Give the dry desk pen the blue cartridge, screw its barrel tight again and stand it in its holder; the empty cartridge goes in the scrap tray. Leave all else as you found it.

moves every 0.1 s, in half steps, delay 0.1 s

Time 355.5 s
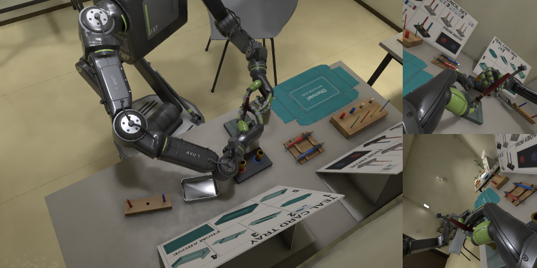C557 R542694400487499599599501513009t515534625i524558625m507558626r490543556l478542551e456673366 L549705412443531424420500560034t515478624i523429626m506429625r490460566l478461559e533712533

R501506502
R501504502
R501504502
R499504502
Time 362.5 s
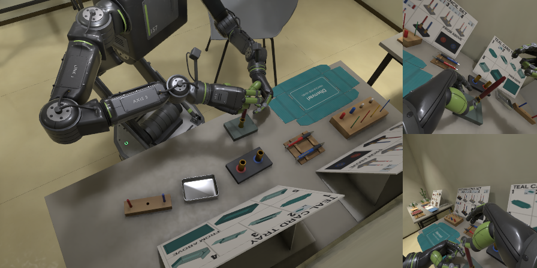C557 R540670397566558548573467440040t515519624i523574625m507575625r490540566l479539560e422648355 L549705411443531424420500560012t515473624i515434625m506457574r490460566l479461560e533712532

R505496509477502529500 L495500495
R505496511477500529500e543438505 L492500494
R503498512477498529500 L492500492
R503498510478496527500 L492500492
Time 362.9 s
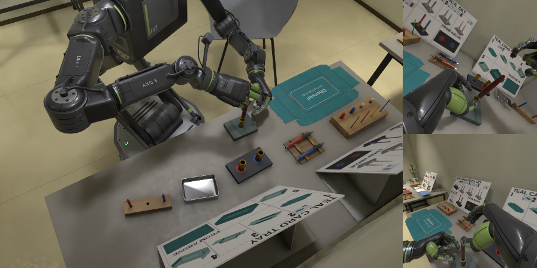C557 R540671399551578536579474444040t515519624i523574625m507575625r490540566l479539560e431635356 L547706409443531424420499560012t515473624i515434625m506457574r490460566l479461560e532713530

R503500510478496527500 L492500492
R505498509478494527500e545446519 L492500492
R507500511479492529500 L494502491
R507500511479492529500 L494502491
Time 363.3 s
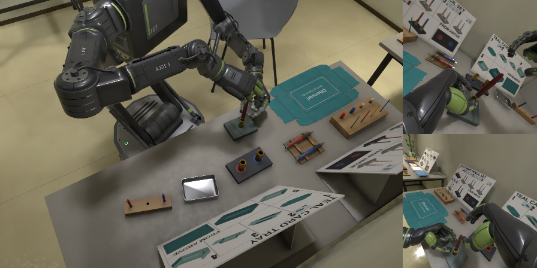C557 R540672400533592523585482451040t515519624i523574625m507575625r490540566l479539560e440624359 L546707407443531424420499560012t515473624i515434625m506457574r490460566l479461560e531713528

R507500511478492527500 L492502492
R506500509482492524500 L490502492499498498500
R505502509484492519500 L492502492
R504502507486492516500 L492500494500500500500
